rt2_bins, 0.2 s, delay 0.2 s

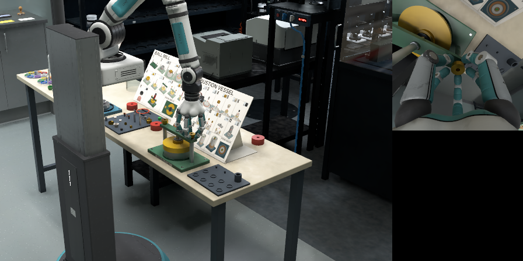R 229 -342 995, 0 0 -100, -44 -90 0, 37, tips 0 -27 146, 25 -8 147, 16 21 147, -15 21 146, -25 -8 146. Base. Camera -989 -1888 1855, 58 72 -40, 78 -62 1

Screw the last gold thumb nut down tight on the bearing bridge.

0 129 128 128 127 127 208 195 128 128 128 128 128 128 128 128 128 128 128 128 128 128 128 128 128 128
